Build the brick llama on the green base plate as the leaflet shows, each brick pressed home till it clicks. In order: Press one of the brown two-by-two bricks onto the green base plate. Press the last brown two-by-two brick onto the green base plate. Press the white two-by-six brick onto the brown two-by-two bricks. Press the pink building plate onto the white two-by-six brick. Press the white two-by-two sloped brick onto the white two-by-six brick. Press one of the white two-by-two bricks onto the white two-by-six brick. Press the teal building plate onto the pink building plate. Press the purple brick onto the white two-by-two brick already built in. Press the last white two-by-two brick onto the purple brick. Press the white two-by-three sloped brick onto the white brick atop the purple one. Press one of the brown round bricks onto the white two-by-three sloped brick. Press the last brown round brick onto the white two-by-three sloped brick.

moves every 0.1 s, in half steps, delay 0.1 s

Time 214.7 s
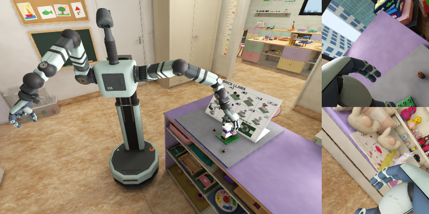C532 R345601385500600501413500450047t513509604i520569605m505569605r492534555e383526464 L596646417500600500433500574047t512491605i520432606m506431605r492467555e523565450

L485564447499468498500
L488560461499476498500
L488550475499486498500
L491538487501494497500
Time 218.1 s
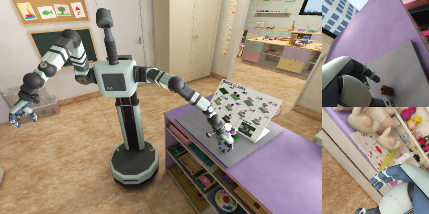C532 R345601385500600500413500450047t513509604i520569605m505569605r492534555e383526464 L592676405500600501415500553018t513483604i513441605m505463562r492466556e519585441

hold
L496498502
L498498501m499500501
hold
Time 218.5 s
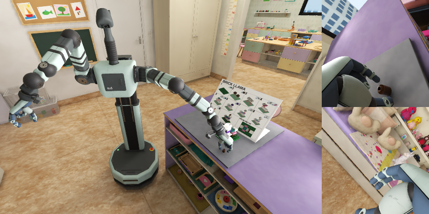C532 R345601385500600500413500450047t513509604i520569605m505569605r492534555e383526464 L591676405500600500415500553019t513483605i513439605m506463562r492467556e519585441

hold
Lt500496500i500503500
Lt500495500i500505500
Lt500495500
Lt500495500i500505500
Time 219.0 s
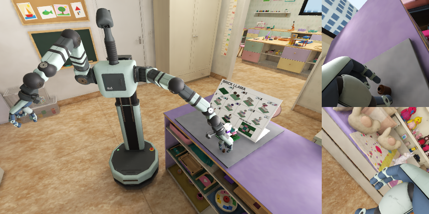C532 R345601385500600500413500450047t513509604i520569605m505569605r492534555e383526464 L591676405500600500415500553014t513480605i513442605m505463563r492467556e519586441

Lt500496500i500505500
Lt500496500i500505500
Lt499496500i500505500
Lt499495500i500505500
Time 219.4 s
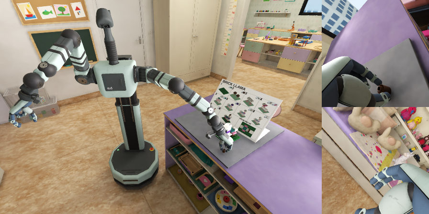C532 R345601385500600500413500450047t513509604i520569605m505569605r492534555e383526464 L591676405500600500415500553007t513475605i513447606m505463563r492467556e519586441

Lt500499500i500503500
Lt501495498i501506498m500500499r500500499
Lt501489496i502511496m500500497r500500498
Lt501485495i502514495r500500497
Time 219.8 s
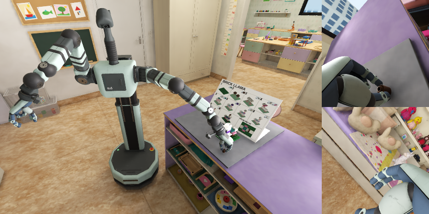C532 R345601385500600500413500450047t513509604i520569605m505569605r492534555e383526464 L591676405500600500415500553005t513474605i513449606m505463562r492467555e519586441

L496492502i502513495m500500497e496504495
L497480504t502485495m500500497r500500498
L498466505i502513495r500500498
L500454509m500500497r500500498
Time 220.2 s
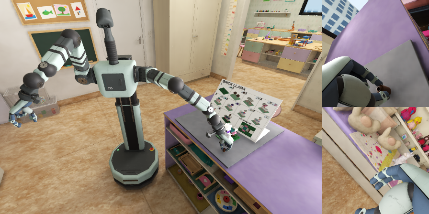C532 R345601385500600501413500450047t513509604i520569605m505569605r492534555e383526464 L591673405500600500415500553003t513473604i513450605m505463558r492467552e518583440

L508444516
L517436525499498498500m500500498r500500498
L521426534m500500498r500500498
L523418542500500500500
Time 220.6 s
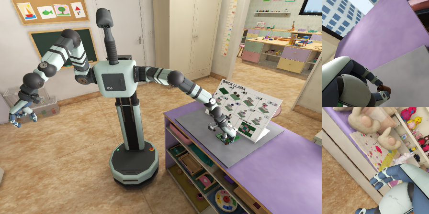C532 R345601385500600501413500450047t513509604i520569605m505569605r492534555e383526464 L595660409501600500415501552003t513473604i513450605m505463556r492467549e518573443

L524418548500504500500m500500498r500499498
L526420557500506500500
L525432559
L524446562499500498500e512474525
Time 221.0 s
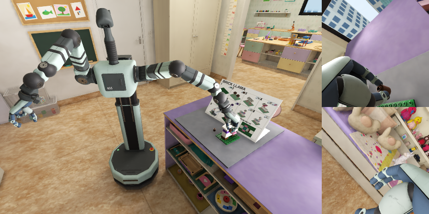C532 R345601385500600500413500450047t513509604i520569605m505569605r492534555e383526464 L601643421501600500416501554003t513473604i513450605m505463554r492466548e521562450

L520466555m500499499r500499499
L517488548499498498500
L511508532
L506516517500498500500
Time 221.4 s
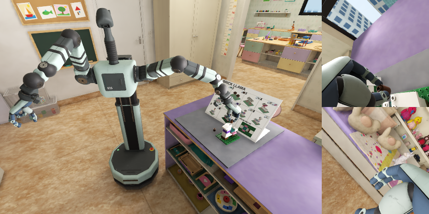C532 R345601385500600500413500450047t513509604i520569605m505569605r492534555e383526464 L605640430502600499416502553004t513473604i513450605m505462553r492465547e524560453

L501514506
hold
L496500502
hold
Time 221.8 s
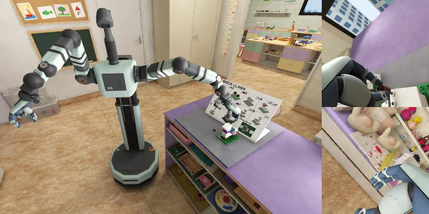C532 R345601385500600501413500450047t513509604i520569605m505569605r492534555e383526464 L605643431502600499415502553004t513473604i513450605m505462553r492465547e524561453

hold
L495502504
L494504505497500499500
L495504503
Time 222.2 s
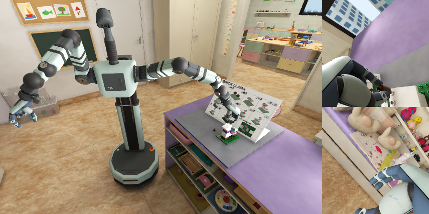C532 R345601385500600500413500450047t513509604i520569605m505569605r492534555e383526464 L605643431502600499415502553004t513473604i513450605m505462553r492465547e524561453

L496504502
hold
hold
hold
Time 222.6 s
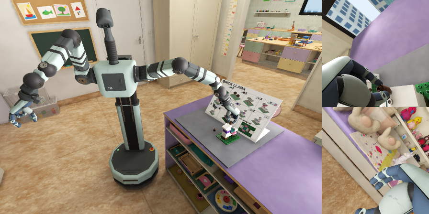C532 R345601385500600500413500450047t513509604i520569605m505569605r492534555e383526464 L604644431502600498415503553004t513473604i513450605m505462553r492465547e524562453

L498500501
L498502501
L498504501
L497504504
L497504504
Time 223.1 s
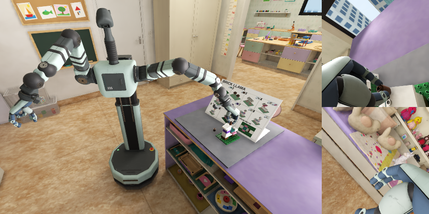C532 R345601385500600500413500450047t513509604i520569605m505569605r492534555e383526464 L605645431502600498415503553004t513472604i513450605m505462553r492465547e525562453

L497508504
L497510504
L498512505
L498512505t502488496i503515495r499499500
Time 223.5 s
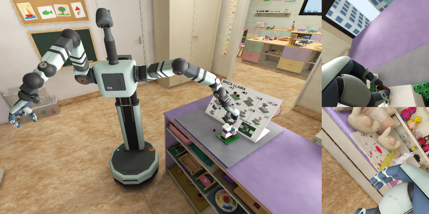C532 R345601385500600500413500450047t513509604i520569605m505569605r492534555e383526464 L604646431502600498415503553003t513472604i513449605m505462553r492465547e525563453

hold
L498502501
L498498501
hold
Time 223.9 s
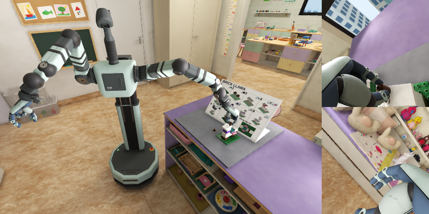C532 R345601385500600500413500450047t513509604i520569605m505569605r492534555e383526464 L605646431502600498415503553004t514472604i514450606m505462553r491464547e525563453

hold
hold
L496498502t501490497i501511496
Lt500497499i500504499
L496496502t500501500i500499500
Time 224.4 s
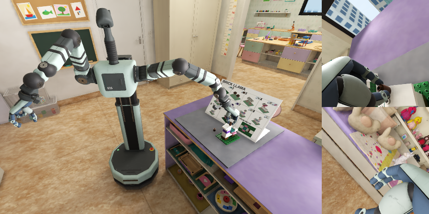C532 R345601385500600500413500450047t513509604i520569605m505569605r492534555e383526464 L604646431502600498415503553004t514473604i514450606m505462553r491464547e525563453

L496494502
L496492502t500501500
L499486503i500499500
L499478503t500503500i500497500
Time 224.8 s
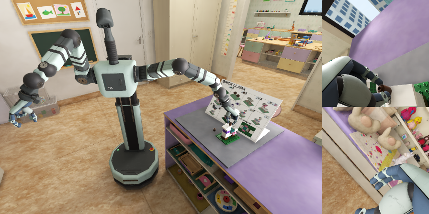C532 R345601385500600501413500450047t513509604i520569605m505569605r492534555e383526464 L604646431502600498415503553007t514475604i514448606m505462553r491464547e525563453

L497470504t500507500i500492500m500501503r500501502
L490464512500494500500t499508500i499491499m500501506r501502505
L481462525500484500500m500502506r501502506
L468486544501474502500i499497500m500501506r500501505
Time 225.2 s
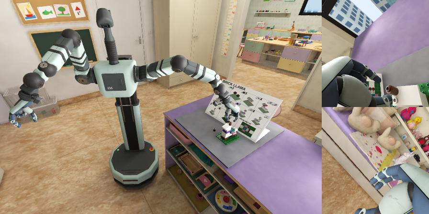C532 R345601385500600500413500450047t513509604i520569605m505569605r492534555e383526464 L603638434502600498412503548018t513482604i514439605m505463558r492466551e521557453

L461520561501464502500m500500504r500500504
L459550567501458502500i499500500
L463568561501458502500r500500502e482526469
L470576544501462502500
